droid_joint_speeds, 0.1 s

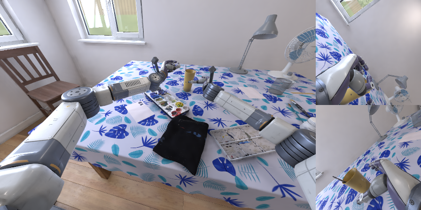R joints 77 26 -76 73 9 -44 150, 827 -87 865, 71 65 -27, 68 -74 0, 96, tips 15 -12 123, 21 106 124, 4 106 125, -13 107 121, -28 104 102. L joints 87 26 -90 70 153 25 26, 815 42 968, 52 -84 14, -85 -53 -6, 9, tips 17 -30 106, 18 -64 108, 6 -43 74, -10 -40 66, -21 -39 59. Torso joints 446. Base. Camera 134 18 1171, 77 17 -62, 22 -98 0

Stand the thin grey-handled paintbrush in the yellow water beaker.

[0.12, 0.31, 0.00, 0.49, 0.21, -0.23, -0.06, 0.00, 0.000, 0.000, 0.000, 0.000, 0.000, 0.000, 0.000, 0.000, 0.000, 0.000, 0.000, 0.000, 0.000, 0.000, 0.000, -0.01, 0.01, 0.00, 0.02, 0.00, 0.01, 0.00, 0.91, 0.000, 0.000, 0.000, 0.000, 0.000, 0.000, 0.000, 0.000, 0.000, 0.000, 0.000, 0.000, 0.000, 0.000, 0.000, 0.001, 0.000, 0.000, 0.00]
